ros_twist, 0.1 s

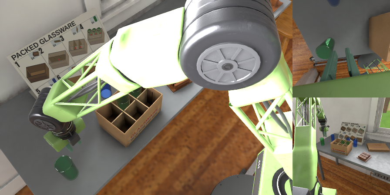R 828 182 146, 0 0 -100, -29 -96 0, 24. Base. Camera 491 384 907, 20 -52 -83, -93 -38 1

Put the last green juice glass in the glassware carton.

twist: {linear: {x: 0.017, y: 0.089, z: -0.008}, angular: {x: 0.00, y: 0.00, z: 0.00}}
gripper: {position: 0.024}
cmd_vel: {linear: {x: 0.000, y: 0.000}, angular: {z: 0.00}}
